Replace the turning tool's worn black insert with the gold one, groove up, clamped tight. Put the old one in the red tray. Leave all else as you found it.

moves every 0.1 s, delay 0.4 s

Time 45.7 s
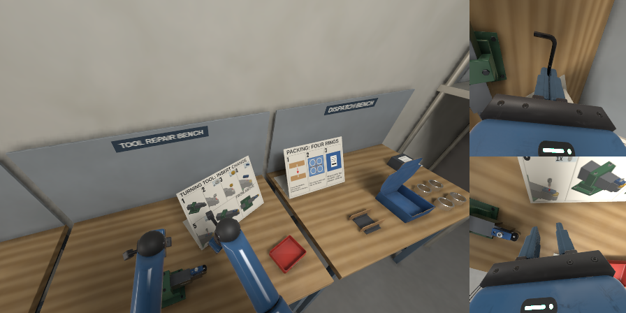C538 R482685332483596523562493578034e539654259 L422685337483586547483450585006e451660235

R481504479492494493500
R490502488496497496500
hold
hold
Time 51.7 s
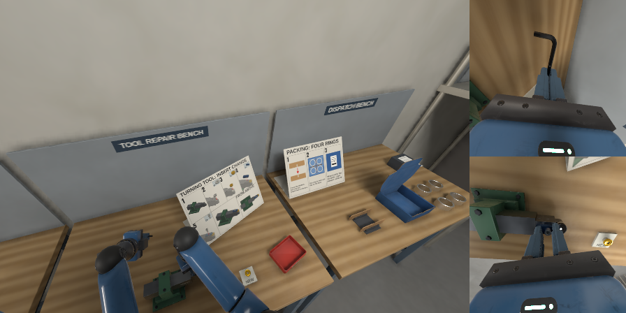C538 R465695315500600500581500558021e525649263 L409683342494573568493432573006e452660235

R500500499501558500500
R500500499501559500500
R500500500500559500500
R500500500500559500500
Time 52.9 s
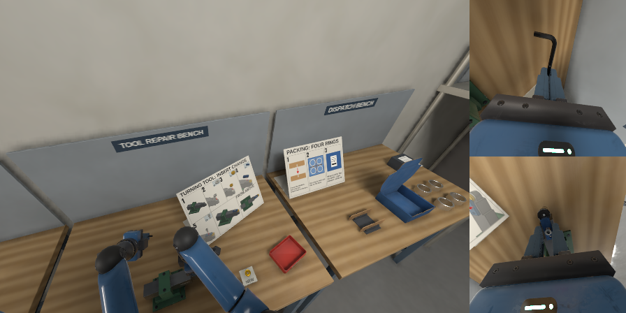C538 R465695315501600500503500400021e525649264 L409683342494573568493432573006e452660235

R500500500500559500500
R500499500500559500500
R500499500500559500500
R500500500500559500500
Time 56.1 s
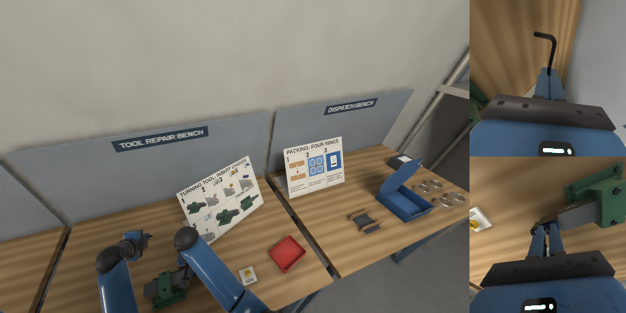C538 R465694315500600499411500454012e525649264 L409683342494573568493432573006e452660236

R499500501500445500500
R499500501500445501500
R498500500500446501500
R498500500500446501500
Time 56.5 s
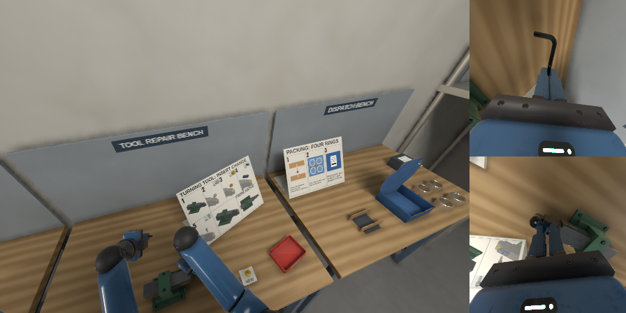C538 R465694315501600499464500407012e524648264 L409683342494573568493432573006e452660236

R498500500500445500500
R499500500500445500500
R499500500500446501500
R499500499500446501500
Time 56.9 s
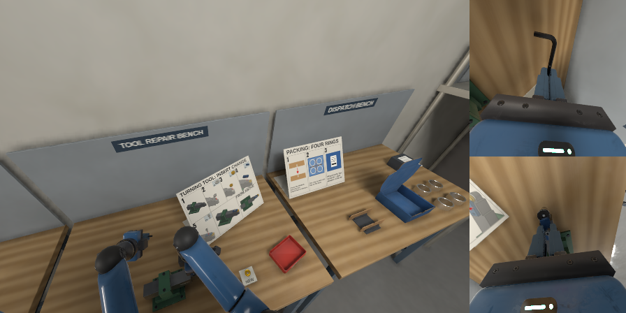C538 R465694315501600500544499410012e524649264 L409683342494573568493432573006e452660235

R499500499500446500500
R499500499500445500500
R499500499500445500500
R499500499500449500500
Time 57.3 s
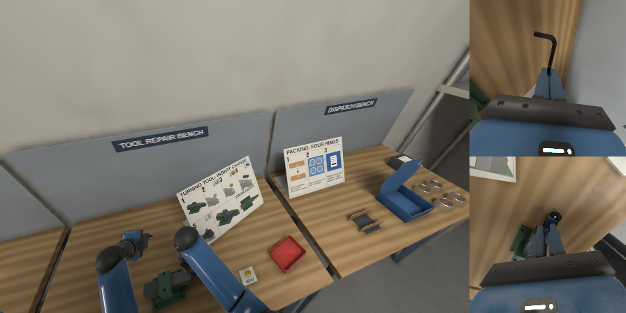C538 R466694315500600500596500472012e525649263 L409683342494573568493432573006e452660235

R500500499500469500500
R500500499499489501500
hold
R500500499500500500500
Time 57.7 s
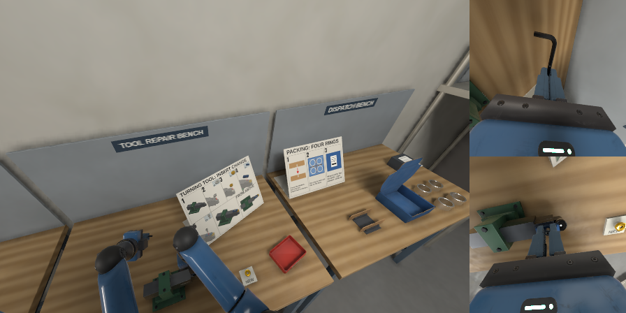C538 R465694315500600501587499550012e525649263 L409683342494573568493432573006e452660235

hold
hold
R500500499500500500509
hold
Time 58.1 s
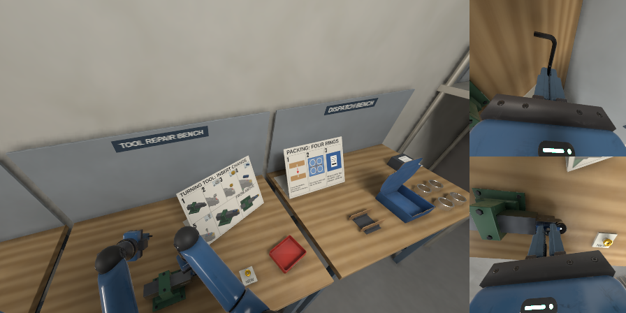C538 R465694315500600500581500558012e525649263 L409683342494573568493432573006e452660235

hold
hold
hold
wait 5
R500499501500504500500
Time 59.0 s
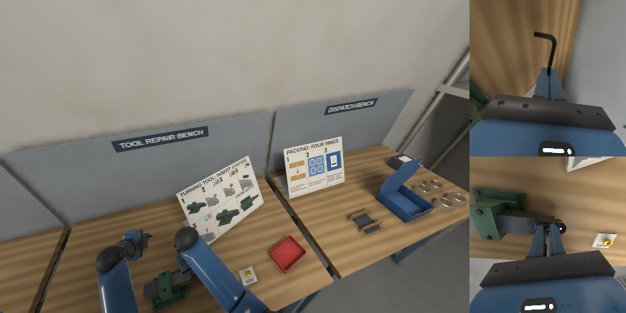C538 R465694315500600500581500558020e525649263 L409683342494573568493432573006e452660235

R500499501500525500500
R500500500500547500500
R500500500500557500500
R500500500500559500500
R500499500500559500500
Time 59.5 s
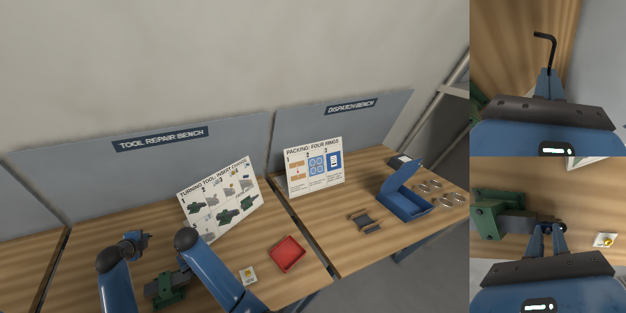C538 R465694315500600500589500545021e525649263 L409683342494573568493432573006e452660235

R500499499500559500500
R500500500500559500500
R501500500500559500500
R500500500500559500500
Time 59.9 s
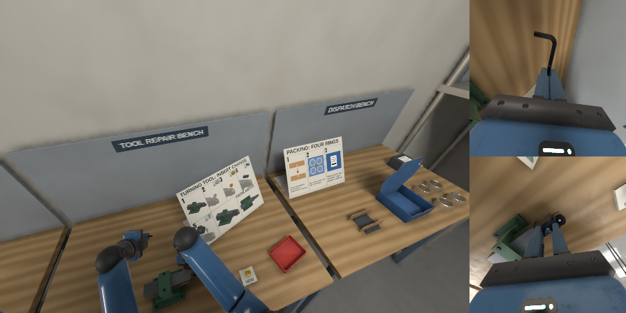C538 R465694315500600500595500470021e525649264 L409683342494573568493432573006e452660235

R500500499500559500500
R500499500500559500500
R500499500500559500500
R500500500500559500500
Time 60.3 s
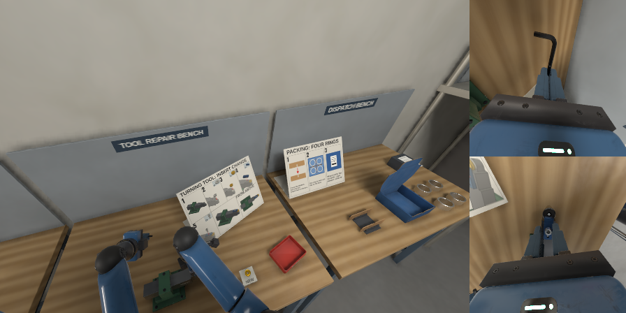C538 R465694315500600500536500407021e525649264 L409683342494573568493432573006e452660235

R500500499500559500500
R500500500500559500500
R500500500500559500500
R500500500500559500500
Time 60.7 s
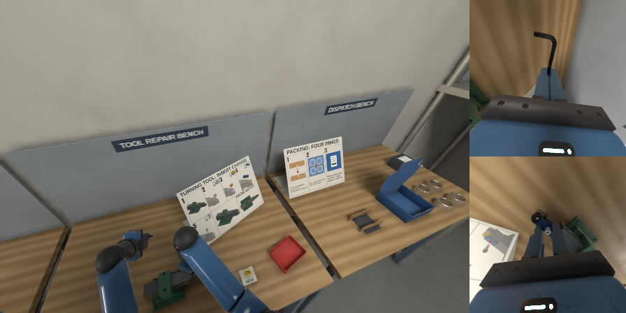C538 R465694315500600500440500420021e525648264 L409683342494573568493432573006e452660235

R500499500500559500500
R500499500500559500500
R500500500500559500500
R501500500500559500500
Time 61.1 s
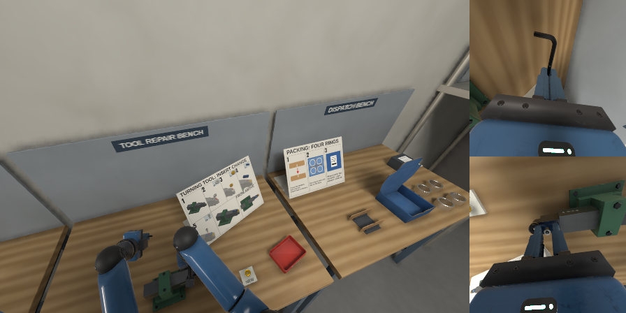C538 R465694315500600500401500485021e525648264 L409683342494573568493432573006e452660235

R501500500500559500500
R500500499501559500500
R500500499501555500500
R500499500500534500500
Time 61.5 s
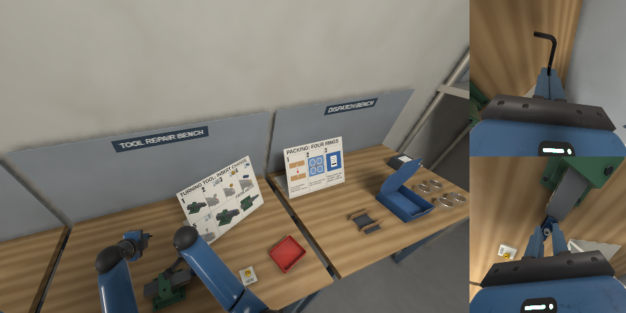C538 R465694315500600499427501568021e525648264 L409683342494573568493432573006e452660235

hold
hold
R500500500500500500500
hold
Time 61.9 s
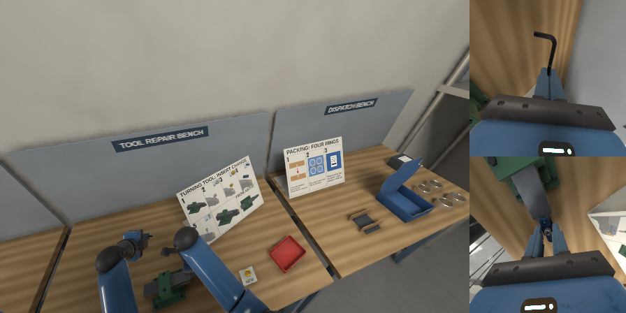C538 R465694315500600500500500600021e525649263 L409683342494573568493432573006e452660235

R500500499500500500489
hold
hold
hold
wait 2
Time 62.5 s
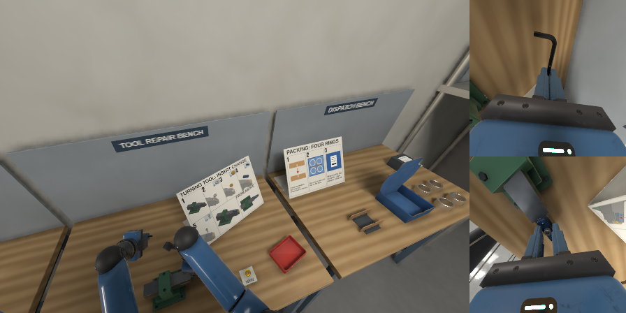C538 R465694315500600500504500600021e525649264 L409683342494573568493432573006e452660235

R500500500500496500497
R500500500500475500500
R500500500500453500500
R500500500500443500500
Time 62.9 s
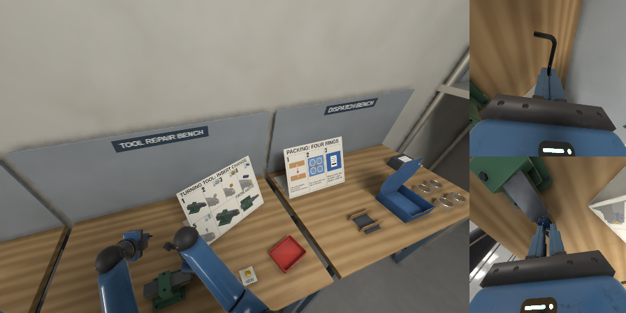C538 R465694315500600500504500600012e525649263 L409683342494573568493432573006e452660235

R500500500500441500500
R500500500500441500500
R500500500500441500500
R500500501500441500500
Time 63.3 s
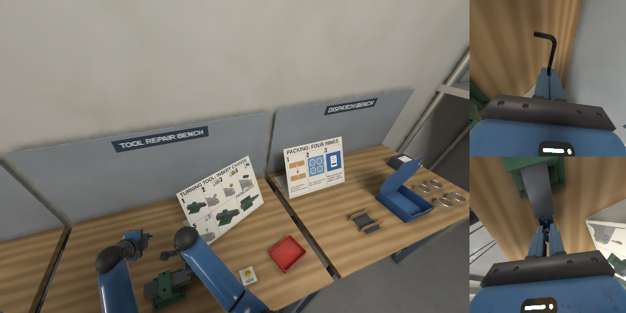C538 R465694315500600500448500585012e525649264 L409683342494573568493432573006e452660235

R500500501499441500500
R500500501500442500500
R500500501500441500500
R499499501500441500500
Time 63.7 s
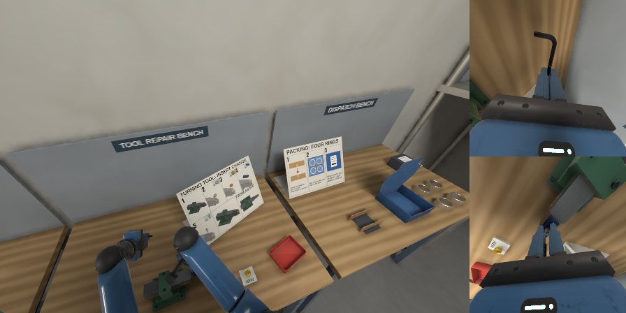C538 R465694315500600500401500512012e525649264 L409683342494573568493432573006e452660235

R499499501500441500500
R499499501500441500500
R499499501500441500500
R499499500500441501500
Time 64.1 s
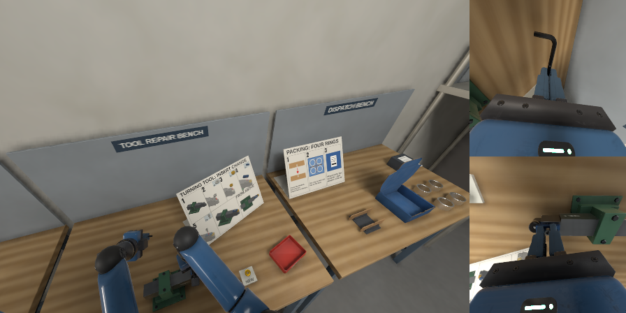C538 R465694315501600499428500431012e525649264 L409683342494573568493432573006e452660235

R499499500500441501500
R499499500500441500500
R499499500500441500500
R499499500500441501500
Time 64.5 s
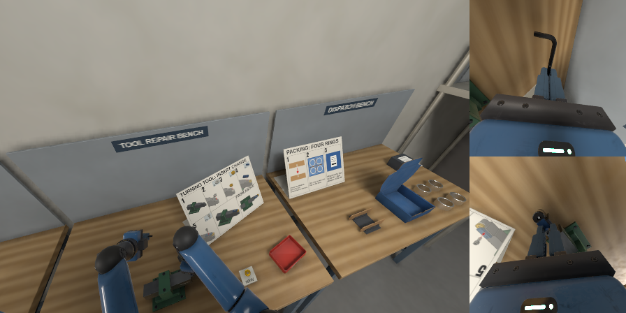C538 R466694315501600500509500400012e525649264 L409683342494573568493432573006e452660235

R499499500500442501500
R499499500500442500500
R499499500500441500500
R499499500500441501500
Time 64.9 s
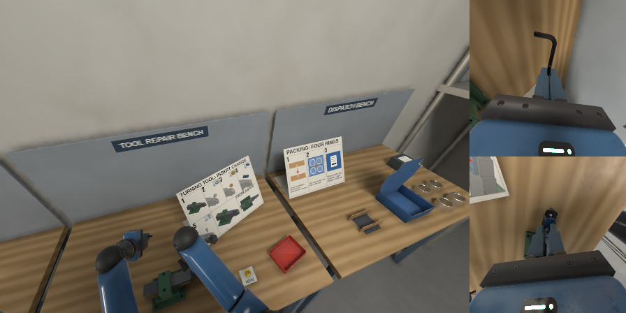C538 R465694315500600500584500445012e525649264 L409683342494573568493432573006e452660235

R499499499500445501500
R500500500500466500500
R500500500500488500500
hold
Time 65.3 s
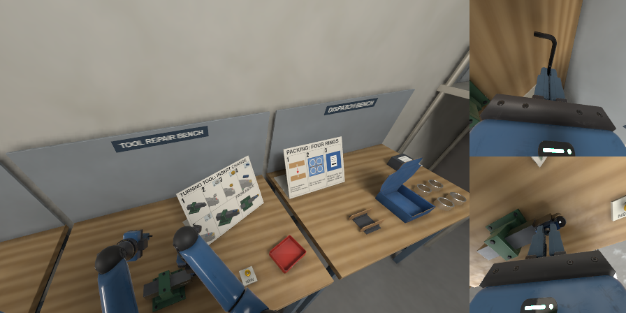C538 R465694315500600500592500540012e525649264 L409683342494573568493432573006e452660235

hold
R500500500500500500509
hold
hold
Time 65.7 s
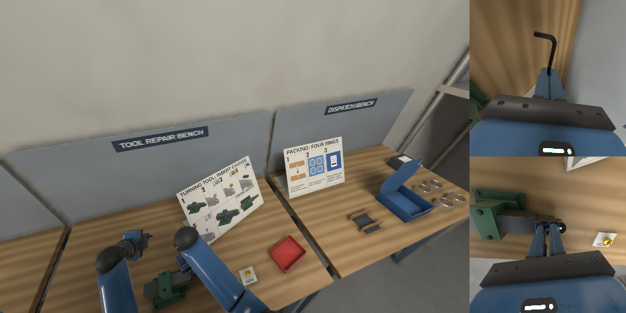C538 R465694315500600500582500558012e525649264 L409683342494573568493432573006e452660235

hold
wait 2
R500499499500504500500
R500499499500525500500
R500500500500547500500
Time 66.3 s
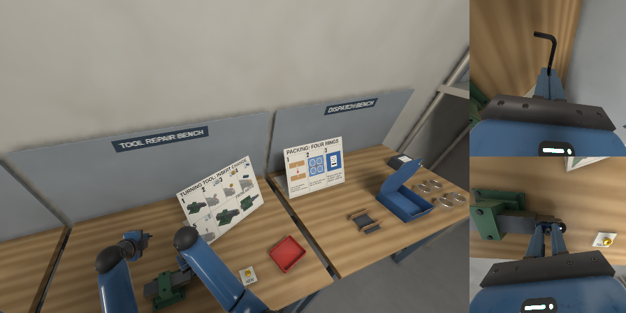C538 R465694315500600500582500558021e525649264 L409683342494573568493432573006e452660235

R500500500500557500500
R500500500500559500500
R500500500500559500500
R500500500500559500500
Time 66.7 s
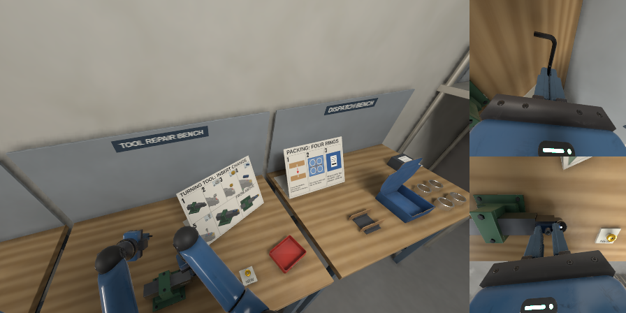C538 R465694315500600500594500535021e525649264 L409683342494573568493432573006e452660235

R500499500500559500500
R500499500500559500500
R500500500500559500500
R501500499500559500500
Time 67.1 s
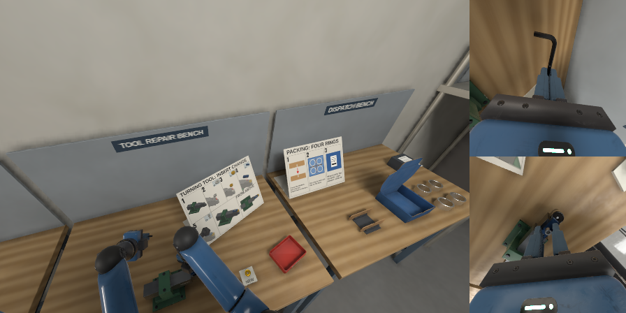C538 R465694315500600500586500449021e525649264 L409683342494573568493432573006e452660235

R501500499500559499500
R500500500500559499500
R499499500500559500500
R500499500500559500500
